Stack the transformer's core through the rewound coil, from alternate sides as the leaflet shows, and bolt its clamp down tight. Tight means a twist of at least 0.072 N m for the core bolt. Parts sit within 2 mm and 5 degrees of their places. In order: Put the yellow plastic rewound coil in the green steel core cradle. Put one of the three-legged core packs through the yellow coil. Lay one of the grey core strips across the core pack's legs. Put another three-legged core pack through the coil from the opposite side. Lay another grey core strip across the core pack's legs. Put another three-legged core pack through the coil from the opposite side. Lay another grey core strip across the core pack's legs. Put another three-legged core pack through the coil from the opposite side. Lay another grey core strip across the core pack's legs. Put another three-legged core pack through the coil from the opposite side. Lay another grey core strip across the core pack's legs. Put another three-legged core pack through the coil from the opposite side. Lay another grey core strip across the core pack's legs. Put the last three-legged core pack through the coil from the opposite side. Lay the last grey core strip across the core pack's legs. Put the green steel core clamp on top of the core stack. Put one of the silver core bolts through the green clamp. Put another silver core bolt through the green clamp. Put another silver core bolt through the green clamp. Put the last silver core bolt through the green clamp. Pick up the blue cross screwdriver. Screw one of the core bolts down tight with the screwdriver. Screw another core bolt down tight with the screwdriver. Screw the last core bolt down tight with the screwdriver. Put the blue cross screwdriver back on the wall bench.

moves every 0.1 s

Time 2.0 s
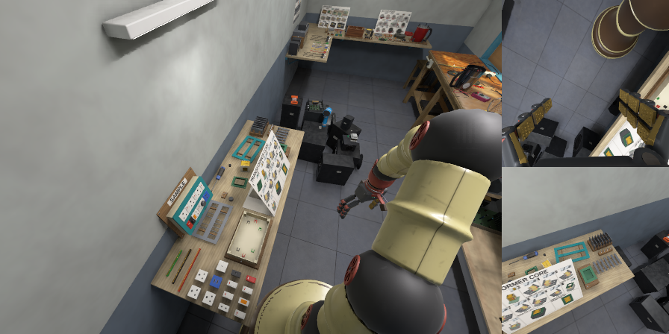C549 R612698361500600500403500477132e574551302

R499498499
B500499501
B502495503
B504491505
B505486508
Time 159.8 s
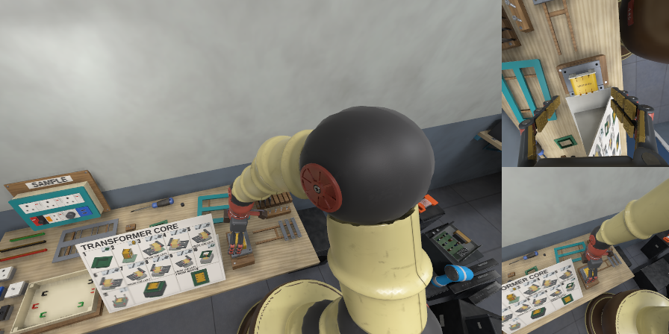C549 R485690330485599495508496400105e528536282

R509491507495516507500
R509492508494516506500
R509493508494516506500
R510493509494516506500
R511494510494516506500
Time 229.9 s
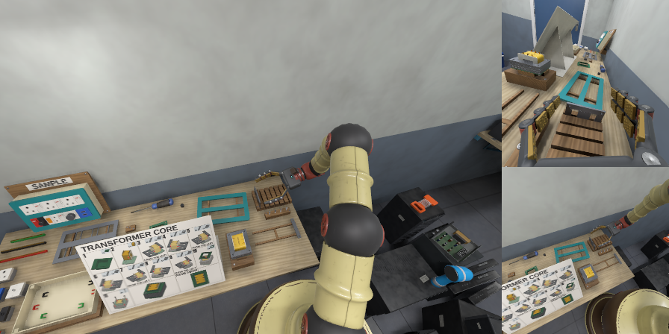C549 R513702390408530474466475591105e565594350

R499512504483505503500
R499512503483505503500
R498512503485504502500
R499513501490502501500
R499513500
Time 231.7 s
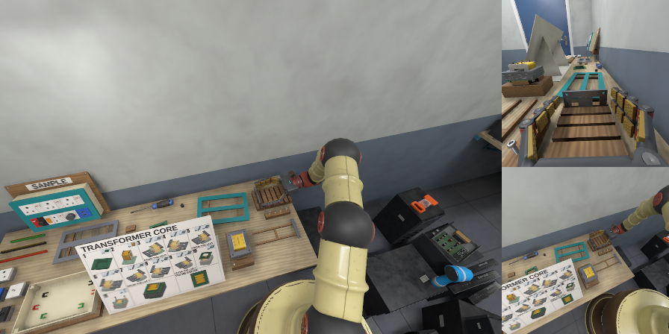C549 R512714392405519474474500597105e566610356

hold
R498499499500500500497
R496500498
R494500497500500500507
R494500496
hold
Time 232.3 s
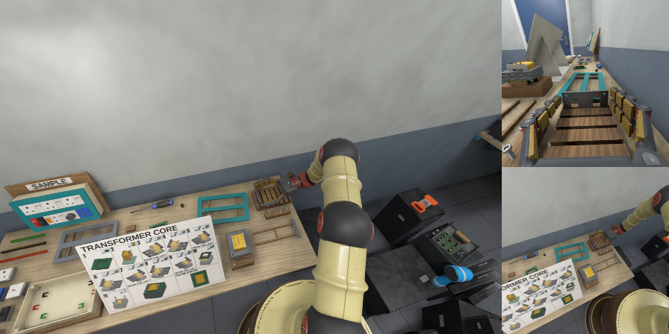C549 R511714391405519474474500597102e565610356

hold
hold
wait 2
R499499499500500500489
hold
R499498499
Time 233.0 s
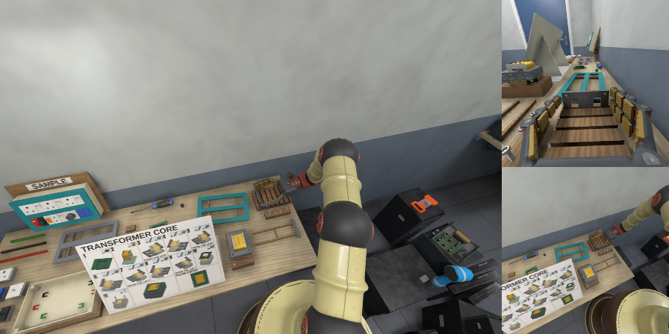C549 R511714391405519474474500597102e565611356

hold
hold
hold
hold
hold
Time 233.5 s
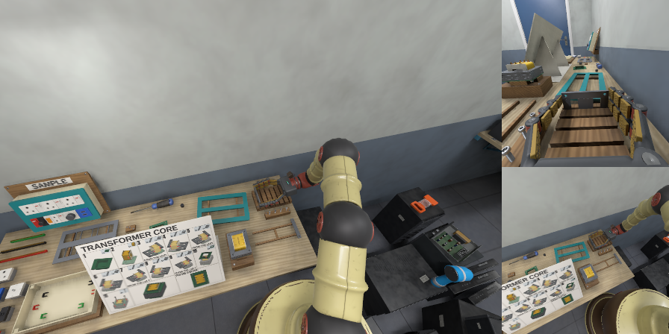C549 R510714391405519474474500597096e565611356

R499499499500500500495
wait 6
R500493499
R500487499
R500482499
R501481499
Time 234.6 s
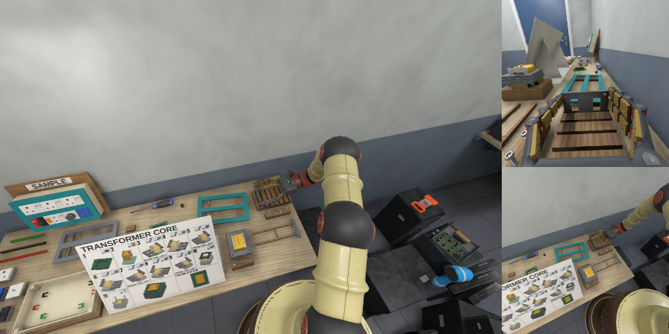C549 R511711391405519475474500597095e565607355

R503483499
R506486501
R509491502
R512496502
R513498502
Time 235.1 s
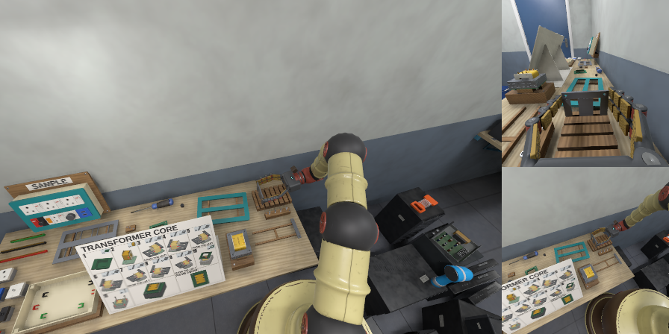C549 R514705392405519474474500597095e567604354

R513498503
R513498503
R514498503
R514498503
R514498502
